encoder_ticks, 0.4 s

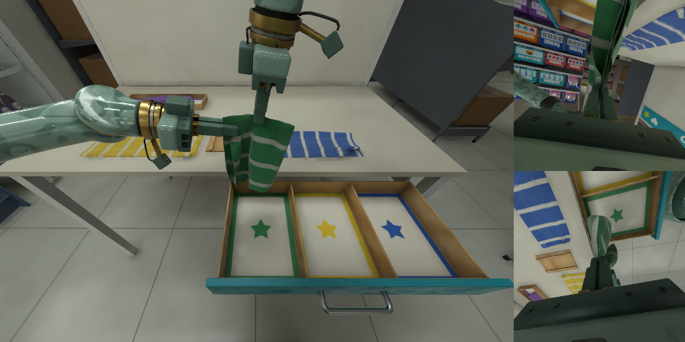R joints 143 13 -104 81 -86 99 -57, 549 -4 1024, 7 14 -99, -100 -1 -7, 3. L joints 112 56 -93 114 -37 28 -68, 539 52 1001, 17 -96 -22, 99 17 0, 5. Torso joints 160. Base. Head 0 46. Camera 234 0 1191, 70 0 -72, 0 -100 0
3674,2191,867,2967,1072,3171,1400,3,3321,2680,994,3350,1630,2372,1275,5,160,0,0,2048,2048,2568

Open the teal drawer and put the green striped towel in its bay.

3674,2191,867,2967,1072,3171,1400,0,3276,2652,1051,3273,1648,2502,1166,6,160,0,0,2048,2048,2568
